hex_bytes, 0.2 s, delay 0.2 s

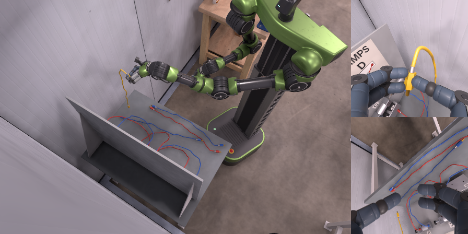R 76 1629 984, -42 81 -41, 38 -26 -89, 24, tips 0 -21 130, 12 20 130, -12 20 131. L -290 1208 803, -87 48 -6, 9 30 95, 6, tips 0 11 128, 12 -11 131, -12 -13 128. Base. Camera 2692, -3 91 42, 100 3 0

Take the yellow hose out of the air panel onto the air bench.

800800800800800800CE58008008008008008008008008007CA8728E47737C881BFFF800800800800800800800800800800800800
